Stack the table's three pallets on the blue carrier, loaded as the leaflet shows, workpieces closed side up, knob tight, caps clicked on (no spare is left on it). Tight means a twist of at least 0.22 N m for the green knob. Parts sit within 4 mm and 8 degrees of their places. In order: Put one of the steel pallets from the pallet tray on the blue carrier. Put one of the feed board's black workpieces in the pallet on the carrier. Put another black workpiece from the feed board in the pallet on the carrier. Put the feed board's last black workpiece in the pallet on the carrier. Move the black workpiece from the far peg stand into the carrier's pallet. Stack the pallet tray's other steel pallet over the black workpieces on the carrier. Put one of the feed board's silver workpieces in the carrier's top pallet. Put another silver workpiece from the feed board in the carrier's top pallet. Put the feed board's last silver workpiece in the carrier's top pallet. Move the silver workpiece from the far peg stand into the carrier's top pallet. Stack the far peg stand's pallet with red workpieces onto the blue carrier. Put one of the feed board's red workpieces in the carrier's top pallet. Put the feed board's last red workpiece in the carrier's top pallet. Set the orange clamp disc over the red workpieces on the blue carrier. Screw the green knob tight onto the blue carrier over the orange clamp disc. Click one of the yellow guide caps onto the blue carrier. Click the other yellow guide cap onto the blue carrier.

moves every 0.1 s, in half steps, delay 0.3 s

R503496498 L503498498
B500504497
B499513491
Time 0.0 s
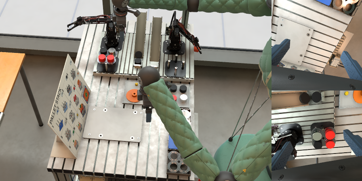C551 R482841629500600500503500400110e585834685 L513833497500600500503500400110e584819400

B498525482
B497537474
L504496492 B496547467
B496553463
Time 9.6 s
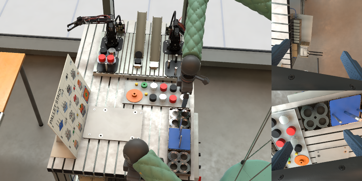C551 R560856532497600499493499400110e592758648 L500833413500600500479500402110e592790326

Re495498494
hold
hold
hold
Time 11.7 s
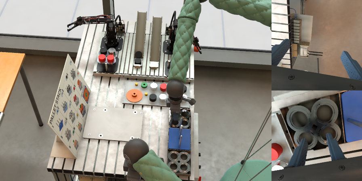C551 R551895532509600499489500401040e582779637 L500833413500600500479500402110e592790326

R501524502
R504512502
hold
hold
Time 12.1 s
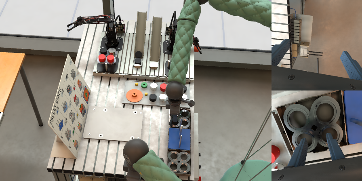C551 R551900533509600500489501401040e582782637 L500833413500600500479500402110e592790326

R503498500498500501460
hold
hold
hold
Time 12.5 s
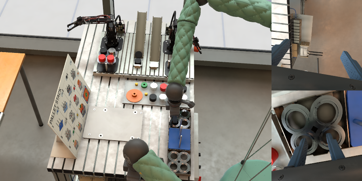C551 R551901533509600499489500401040e582783637 L500833413500600500479500402110e592790326

hold
hold
R501486502e493490491
R501472502e494486492
R503446500e500472503
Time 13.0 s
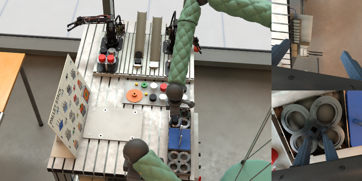C551 R551902533509600499489500401026e582783637 L500833413500600500479500402110e592790326

R503426500e503462508
R501404502
R502396503
R502394496e505450504
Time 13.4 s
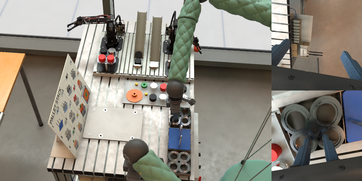C551 R551892532508600499489500401026e583776638 L500833413500600500479500402110e592791326

R499400483e497448492
R496430450e473466463
R494462418e450492430
R494488401e441510414
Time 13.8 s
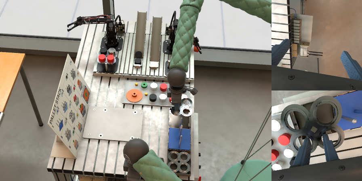C551 R551873532508600499489500401026e585767641 L501833413500600500479500402110e592790326

R494500401e444518412
R494502414500500500500e452520419
R498504433e463522433
R501508459e476520456
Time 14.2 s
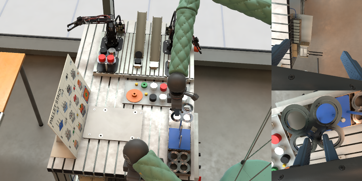C551 R549867514509600499489500401026e577762629 L500833413500600500479500402110e592790326

R503514485
R500508497
R501502502
hold
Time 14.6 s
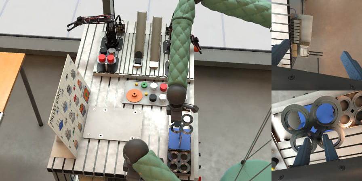C551 R548869502509600499489500401026e570765616 L500833413500600500479500402110e592790326

hold
R503498500
R500502500500498500500
R501512502
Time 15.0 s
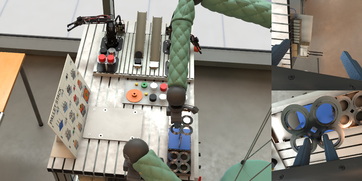C551 R548870501509600499489500401026e569766616 L500833413500600500479500402110e592790326

R502522503
R502534503
R503546500
R503568500e491546482
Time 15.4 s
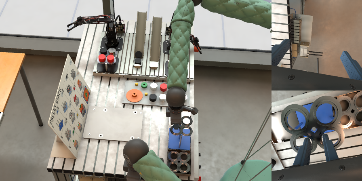C551 R548873501509600500490500400026e569768615 L500833413500600500479500402110e592790326

R503580500e491556479
R506582501e492560476
R503566500e494552479
R502548503e496540485
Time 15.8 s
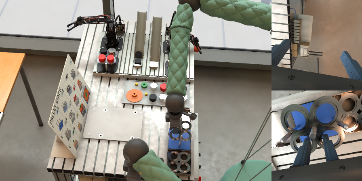C551 R548884501509600499490500400026e568773614 L500833413500600500479500402110e592790326

R502530503e496528485
R503512500
R503502500
hold
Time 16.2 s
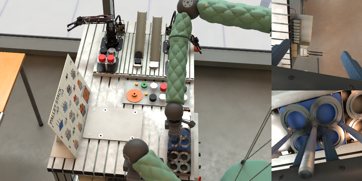C551 R548899501509600499490500400026e567784611 L500833413500600500479500402110e592790326

hold
hold
R503498500500500500515
R503500500500500500510
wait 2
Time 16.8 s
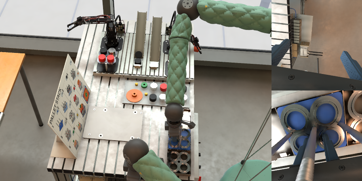C551 R548899501509600499490500400026e567784610 L500833413500600500479500402110e592790326

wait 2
R503496500
R501484502
R499468506
R497454528
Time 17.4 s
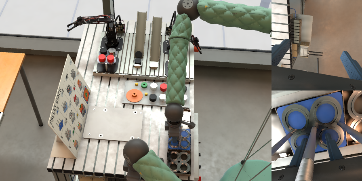C551 R548899501509600499490500400036e567784610 L500833413500600500479500402110e592790326

R493448553500500500518
R496462582e530472565
R502482600e537480570
R506494609e545490577
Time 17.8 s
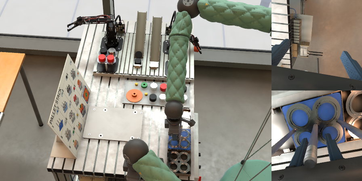C551 R547893505509600500490500400036e570779617 L500833413500600500479500402110e592790326

R512494610e549490579
R522496607e552492576 Le489510509
R530494601500500497500e555494574
R534496603499502496500e559496573
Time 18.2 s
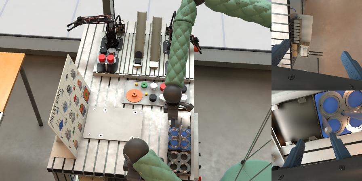C551 R547889523509600499490500400054e577775629 L500833414500600500479500402110e592790326

R537500603e563498570
R536496601500500497500e563492565 Le489504509
R538498604e566492562
R540500600500500497500e570498560
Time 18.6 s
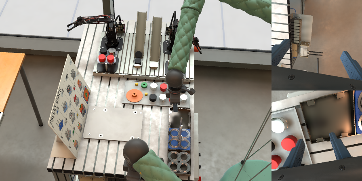C551 R553889547511599498489500401054e594772651 L500833413500600500479500402110e592790326

R539500599500502497500
R535512587500502497500e573532555
R526524569500500497500e558544539 Le489514509
R519532544
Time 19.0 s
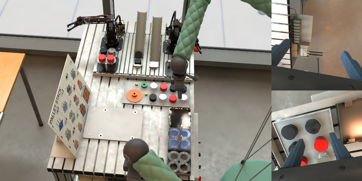C551 R561889569513599498489500401054e611770666 L500833413500600500479500402110e592790326

R507524515
R502518503
R501504502
hold
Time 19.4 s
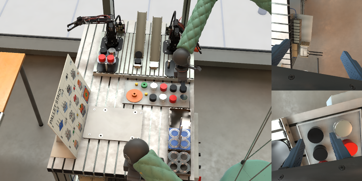C551 R565893581514599498489500401054e619775672 L501833413500600500479500402110e592791326

hold
R504510502
R503524500
R501528502
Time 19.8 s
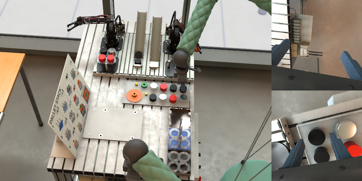C551 R565895581514599499489500401054e620777672 L500833413500600500479500402110e592791326

R501524502
R503514500
hold
hold
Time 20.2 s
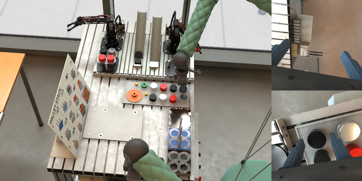C551 R565900581514599499489500401054e619779671 L500833413500600500479500402110e592791326

R504498502500500500460
R502498503500500500460
R501498502500500500460
R501498502500500500460
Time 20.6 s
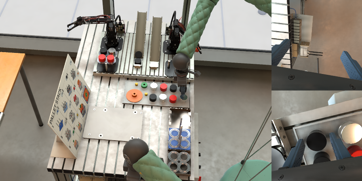C551 R565902581514599499489500401054e618780671 L500833413500600500479500402110e592791326

R503498500500500500490
R503498500500500500490
R503498500500500500490
hold
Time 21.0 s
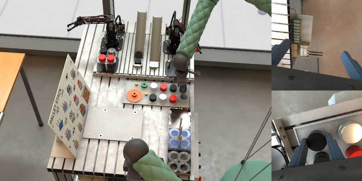C551 R565902581514599499489500401039e618780671 L500833413500600500479500402110e592791326

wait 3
R501482502
R502466499
R495446484e488474494
R489438463e471474482
R477454432e442488461
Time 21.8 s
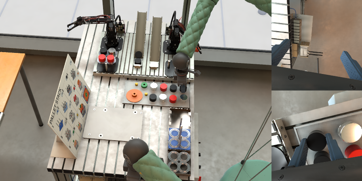C551 R565899581515599499489500401039e618780671 L500833413500600500479500402110e592791326

R471482408e418506440
R468496398e407514426
R468498398e414518425
R470498399e421516427
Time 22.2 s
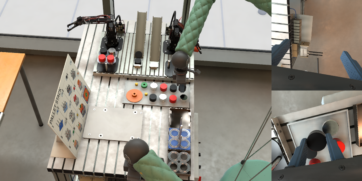C551 R562890571514599499489500401039e614775668 L501833413500600500479500402110e592791326

R469496402e423518421
R472500403e427522420
R471498398e429520416
R471500398e434518415
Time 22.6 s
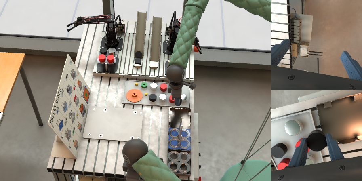C551 R554890546515599499489501401039e592778650 L500833413500600500479500402110e592791326

R471496398e437520410
R477498399e443522410
R481498398e448526411
R487498399e451522409
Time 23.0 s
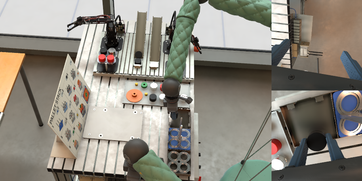C551 R548890527515599499489501401039e582780637 L500833413500600500479500402110e592791326

R494500401e456522408
R510502419
R521508443
R521516471
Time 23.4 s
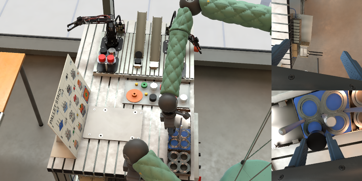C551 R544891503515599499489501401039e569784614 L500833413500600500479500402110e592791326

R513520490
R506514501
hold
hold
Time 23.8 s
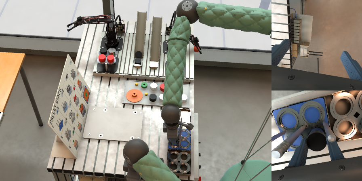C551 R547893494515599499489501401039e566787608 L500833413500600500479500402110e592791326

hold
R503500500
R506502501
R506506501
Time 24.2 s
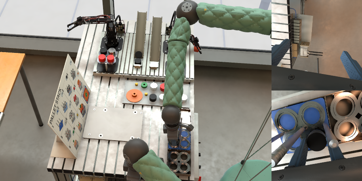C551 R547895494515599499489500401039e566788607 L500833413500600500479500402110e592791326

R504506502
R501504502
R501500502
hold
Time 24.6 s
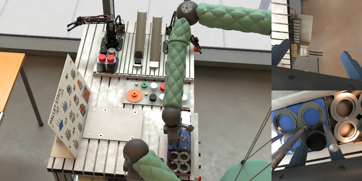C551 R547896494515599499489500401039e566789607 L500833413500600500479500402110e592791326

hold
R503498500500500500514
R503498500500500500507
hold
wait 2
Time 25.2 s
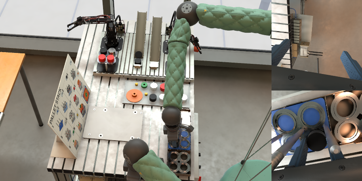C551 R547897494514599499489500401049e566789607 L500833413500600500479500402110e592791326

hold
R501488502
R500472503e496486495
R498460520
R497456551
R497464581500500500508
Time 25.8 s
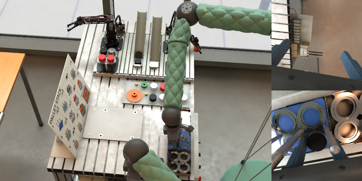C551 R547896494515599499489500401046e566789607 L500833413500600500479500402110e592791326

R500480601e535484574
R503492612e542484579
R503496614e546490578
R506498615500500500500e550494577
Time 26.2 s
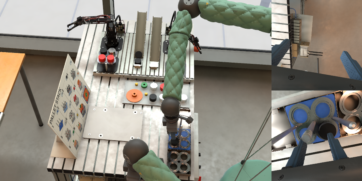C551 R546888503514599499489500401046e570783616 L500833413500600500479500402110e592791327

R509500612e552496573
R510500614e557492577
R513500614e559492573
R514500616e564494569 Le489502506
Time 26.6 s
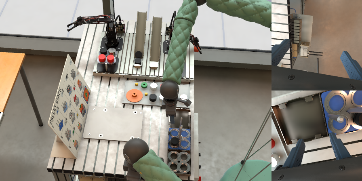C551 R546888527514599498489500401054e580779635 L500833413500600500479500402110e592790326

R515498613e562494563
R515498613e565496561
R515500613e564496556 Le487510510
R513508604e556498545
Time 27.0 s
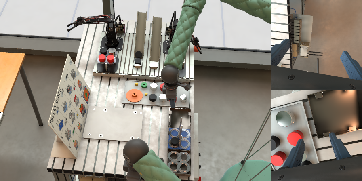C551 R549888554514599498489500401054e598776656 L500833413500600500479500402110e592790326

R513524591
R506526563
R506532533
R502522509
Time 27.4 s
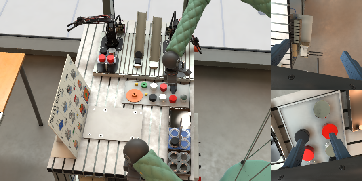C551 R551890576514599498489500401054e612775667 L501833413500600500479500402110e592790326

hold
R503500500
hold
hold
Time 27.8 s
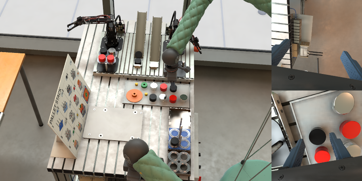C551 R552896583515599498489500401054e614778668 L500833413500600500479500402110e592790326

R503512500
R502524499
R502528499
R501522502e482510486
